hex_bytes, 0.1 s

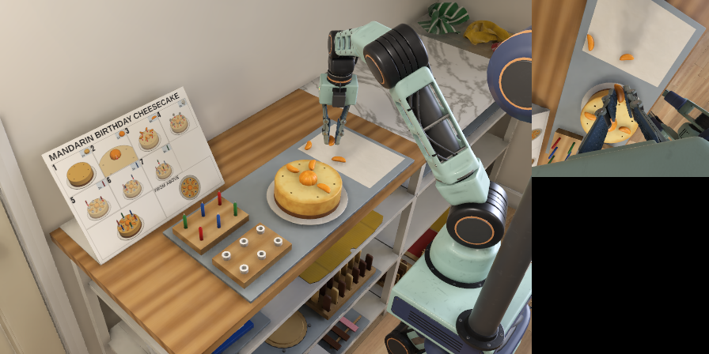R 194 871 1202, 0 100 1, 100 0 -3, 17. Base. Camera 1016, 1 65 76, 100 -1 0

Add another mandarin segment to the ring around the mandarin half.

6F87928017F67FF848EA1800800800
